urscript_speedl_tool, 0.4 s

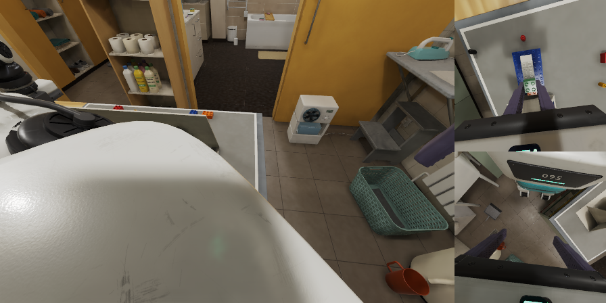R 208 98 32, 0 100 0, -58 0 82, 128. L -543 390 415, 0 100 0, 18 0 98, 30. Base. Head 54 49. Camera 490, 0 75 66, 100 0 0

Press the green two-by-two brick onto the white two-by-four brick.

speedl(in_tool([0.000, 0.000, 0.000, 0.00, 0.00, 0.00]), a=5) # right
rq_move(0) # right
speedl(in_tool([-0.001, 0.000, 0.010, 0.00, 0.00, 0.00]), a=5) # left
rq_move(254) # left
set_base([0.000, 0.000, 0.000])
set_head([0.00, 0.00])
